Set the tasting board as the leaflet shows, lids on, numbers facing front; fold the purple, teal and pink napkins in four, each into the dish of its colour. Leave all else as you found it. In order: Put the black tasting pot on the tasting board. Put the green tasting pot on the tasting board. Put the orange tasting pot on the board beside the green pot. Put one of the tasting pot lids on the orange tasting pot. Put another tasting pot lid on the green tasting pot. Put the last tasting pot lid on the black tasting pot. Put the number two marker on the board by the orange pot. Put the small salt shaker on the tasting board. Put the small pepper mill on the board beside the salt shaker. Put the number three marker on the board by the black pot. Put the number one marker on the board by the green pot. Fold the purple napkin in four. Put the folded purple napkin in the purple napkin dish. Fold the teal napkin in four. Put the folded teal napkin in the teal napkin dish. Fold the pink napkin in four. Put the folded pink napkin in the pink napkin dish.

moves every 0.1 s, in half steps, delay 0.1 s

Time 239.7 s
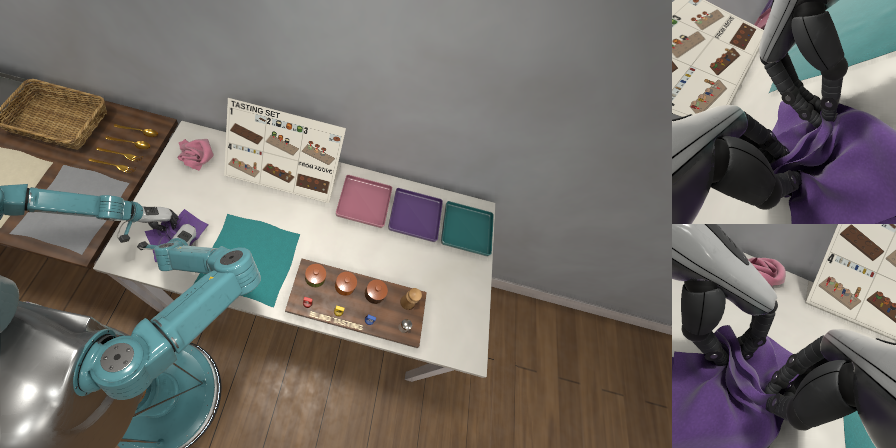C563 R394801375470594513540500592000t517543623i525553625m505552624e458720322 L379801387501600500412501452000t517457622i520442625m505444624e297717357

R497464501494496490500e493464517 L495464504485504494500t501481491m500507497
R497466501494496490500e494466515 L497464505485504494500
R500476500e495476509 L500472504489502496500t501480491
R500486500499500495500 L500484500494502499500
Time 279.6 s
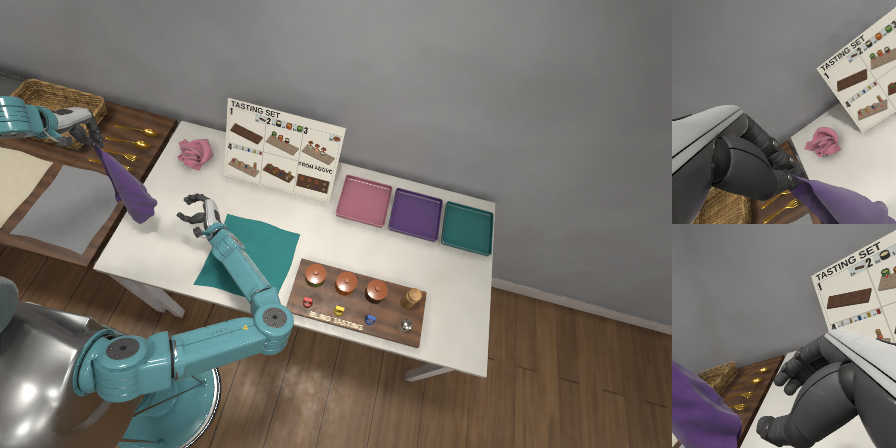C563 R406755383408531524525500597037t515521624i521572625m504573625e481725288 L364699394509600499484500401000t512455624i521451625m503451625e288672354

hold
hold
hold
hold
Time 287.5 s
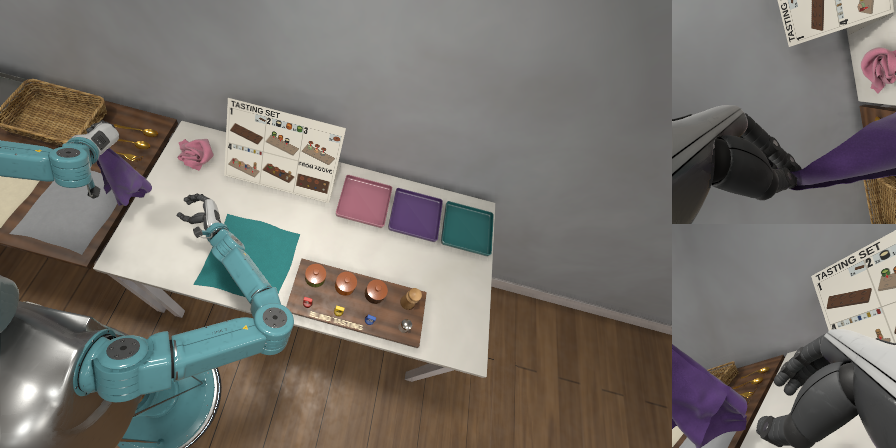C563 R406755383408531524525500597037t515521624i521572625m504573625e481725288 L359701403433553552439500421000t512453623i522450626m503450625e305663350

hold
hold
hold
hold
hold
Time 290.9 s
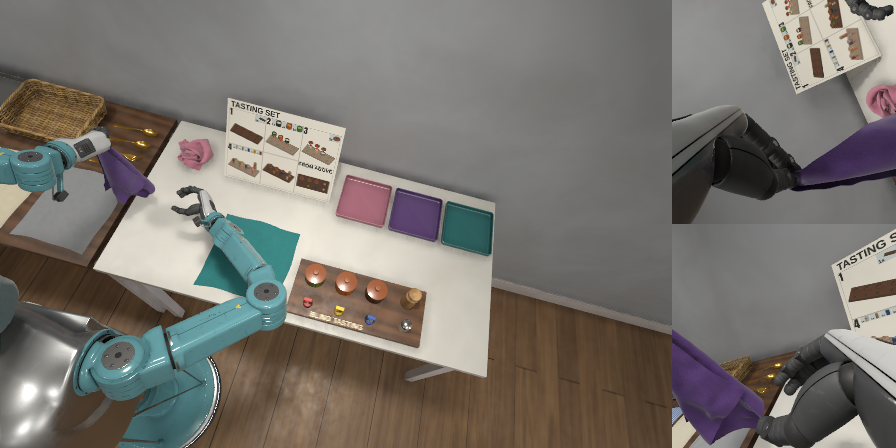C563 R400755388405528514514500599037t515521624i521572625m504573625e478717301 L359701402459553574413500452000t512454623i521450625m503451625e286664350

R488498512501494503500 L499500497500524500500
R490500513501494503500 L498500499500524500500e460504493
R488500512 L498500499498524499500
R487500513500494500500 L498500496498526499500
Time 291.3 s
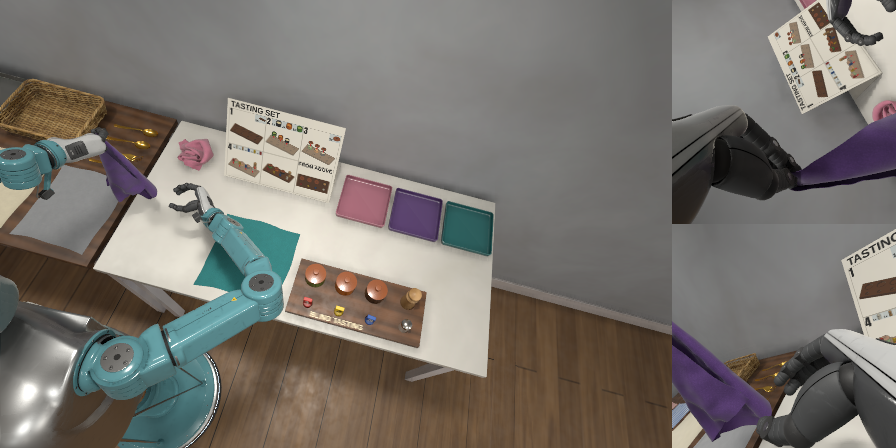C563 R397755391404527509510500600037t515521624i521572625m504573625e475715306 L360701402473553581405500468000t512454623i521451625m503450625e278666349

R487502513499494502500 L499500497500526500500
R489500514501494503500 L498502499500524500500
R490500513501494503500 L498502499500524500500
R488498512500494500500 L498500499500524500500
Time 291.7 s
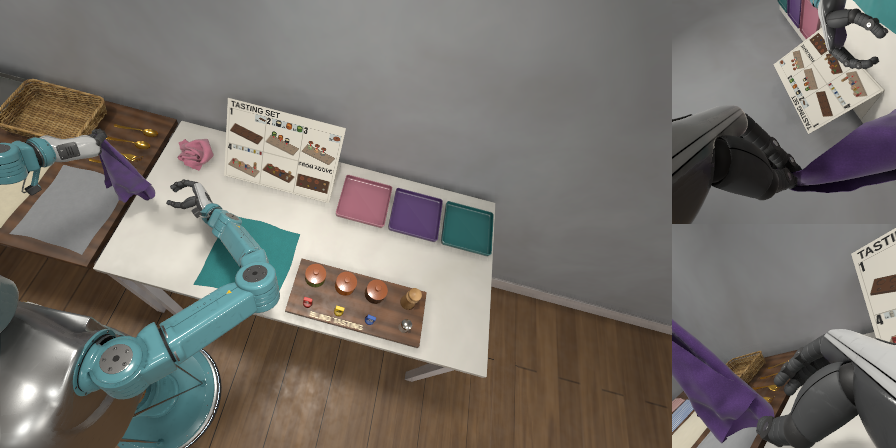C563 R395755393404526505506500600037t515521624i521572625m504573625e472714311 L360701401488553584401500486000t512454623i521451625m503451625e271668348

R488500512500494500500 L498500499500524500500
R488500512501494503500 L497500501500524500500
R491502511499496502500 L497500501500522500500
R492500509500496500500 L500500500500516500500
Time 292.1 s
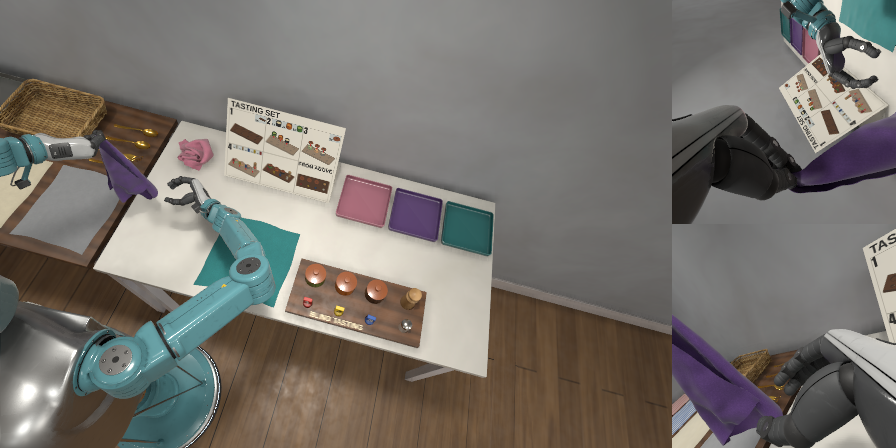C563 R393755396403525501501500600037t515521624i521573625m504573625e468713315 L360701401503553585400500503000t512454623i521451625m503451625e265670346

R494500506 L501498498500512500500
R497500505
hold
hold
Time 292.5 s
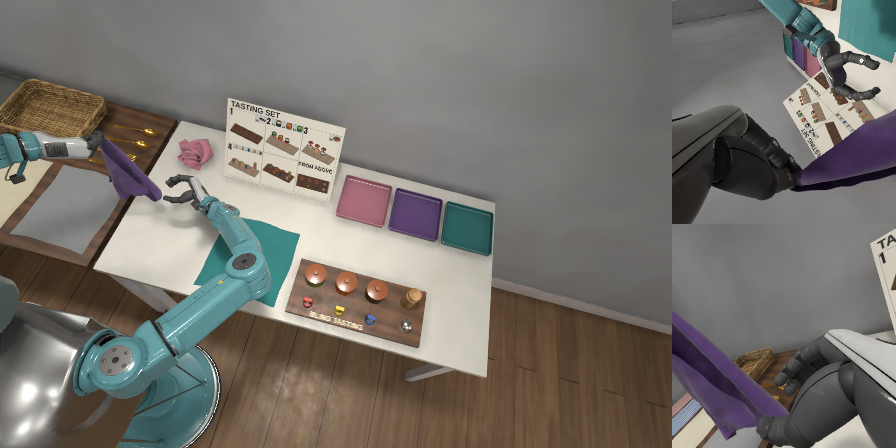C563 R391755397403525499499500600037t515521624i521573625m504573625e466712317 L360701401511553584401500512000t512454623i521451625m503451625e262671345

L499500502500502500500
hold
hold
hold
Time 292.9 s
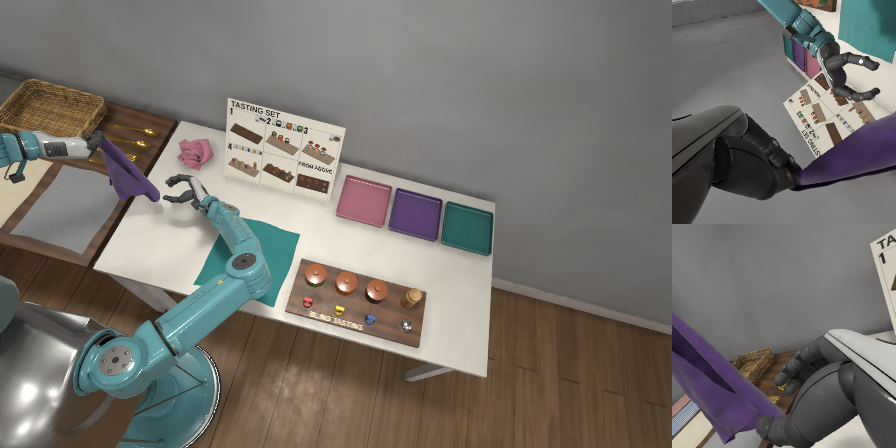C563 R391755397403525499499500600037t515521624i521573625m504573625e466712317 L360701401511553584401500513000t512454623i521451625m503450625e262671345

hold
L501502498
hold
hold
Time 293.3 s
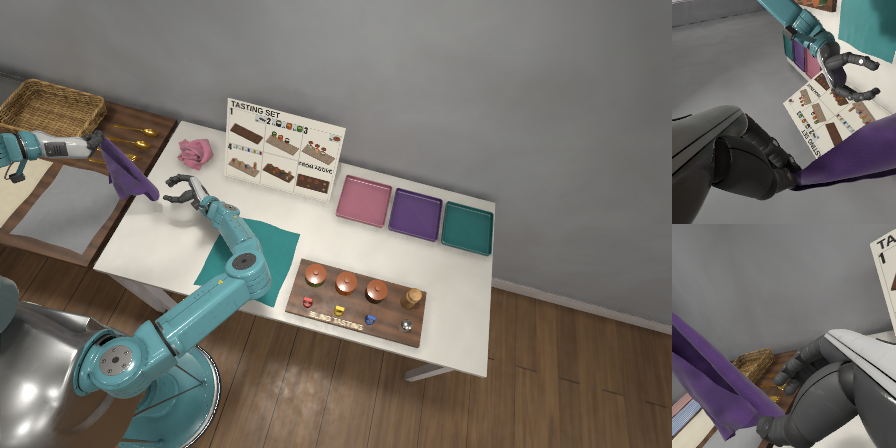C563 R391755397403525499499500600037t515521624i521573625m504573625e466712317 L360701401511553584401500513000t512454623i521451625m503450626e262671345

hold
hold
hold
hold
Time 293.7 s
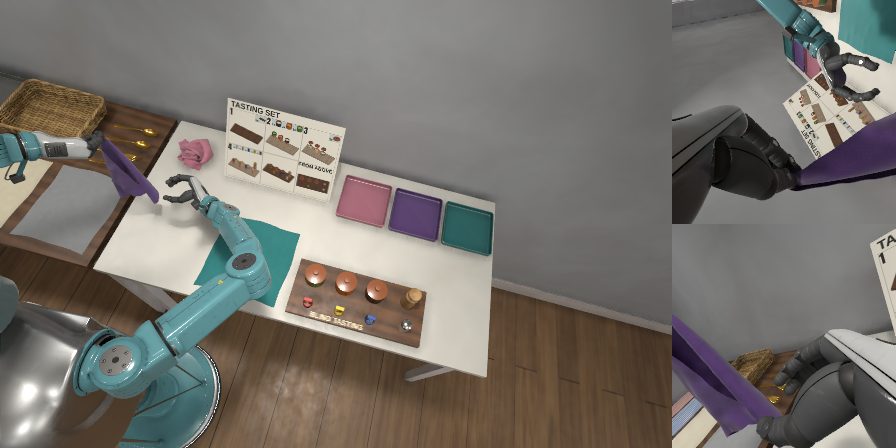C563 R391755397403525499499500600037t515521624i521573625m504573625e466712317 L360701401511553584401500513000t512454623i521451625m503450626e262671345

hold
hold
hold
hold
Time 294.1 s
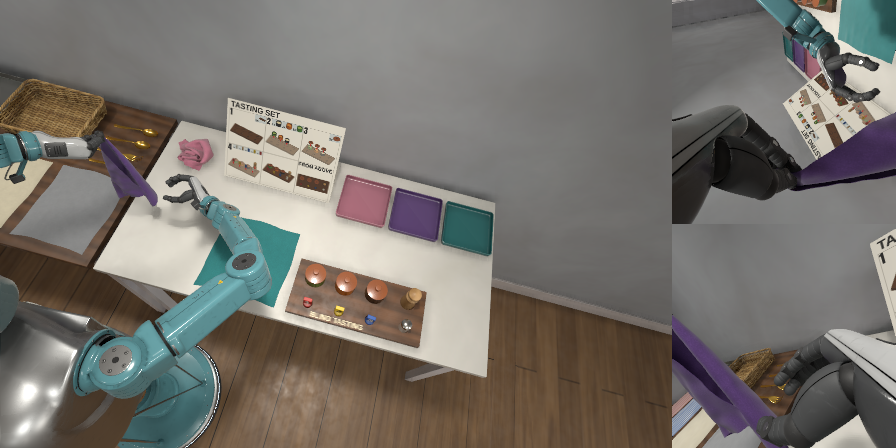C563 R391755397403525499499500600037t515521624i521573625m504573625e466712317 L360701401511553584401500513000t512454623i521451625m503450626e262671345

hold
hold
hold
hold
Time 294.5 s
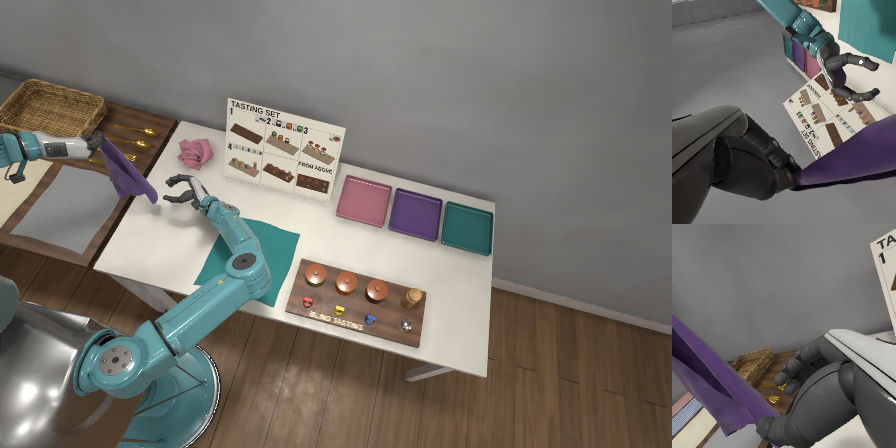C563 R391755397403525499499500600037t515521624i521573625m504573625e466712317 L360701401511553584401500513000t512454623i521451625m503450626e262671345

hold
hold
hold
hold
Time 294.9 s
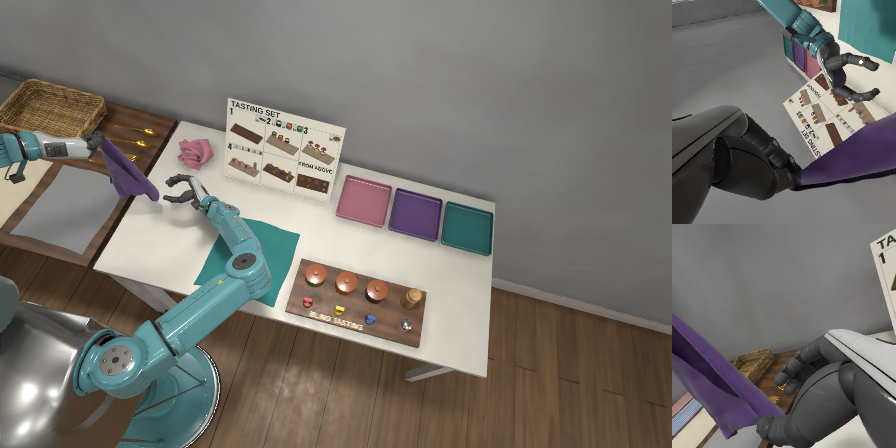C563 R391755397403525499499500600037t515521624i521573625m504573625e466712317 L360701401511553584401500513000t512454623i521451625m503450626e262671345

hold
hold
hold
hold
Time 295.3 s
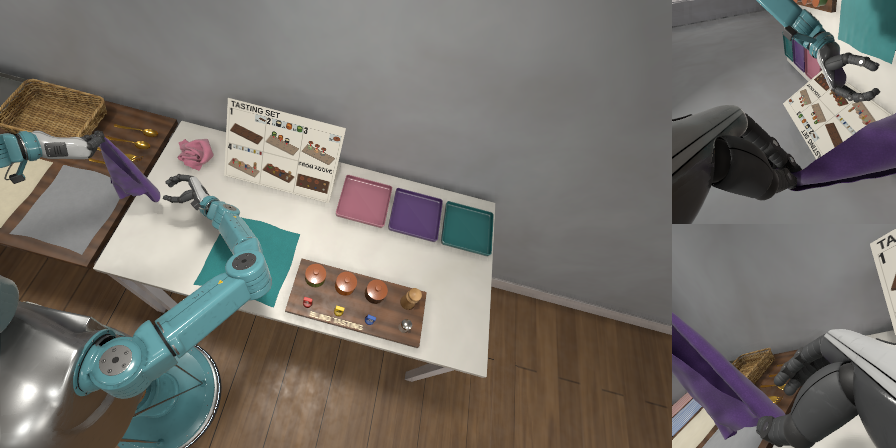C563 R391755397403525499499500600037t515521624i521573625m504573625e466712317 L360701401511553584401500513000t512454623i521451625m503450626e262671345

hold
hold
hold
hold
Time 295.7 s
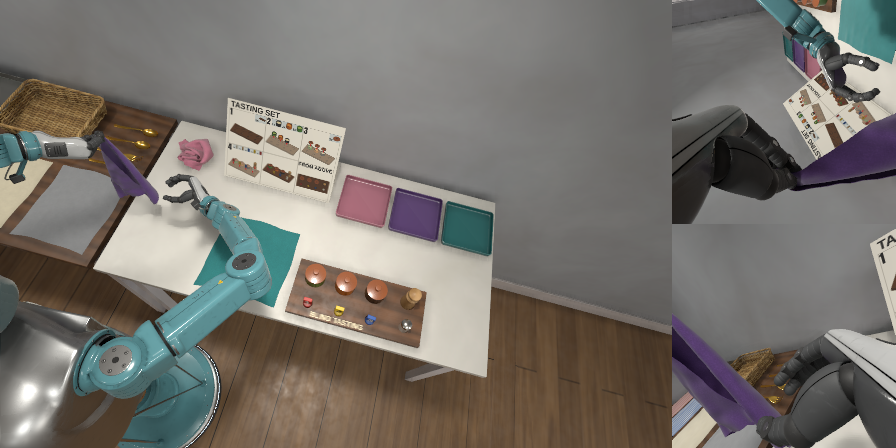C563 R391755397403525499499500600037t515521624i521573625m504573625e466712317 L360701401511553584401500513000t512454623i521451625m503450626e262671345

hold
hold
R494492499
R489482496499500502500
R479468492501504503500
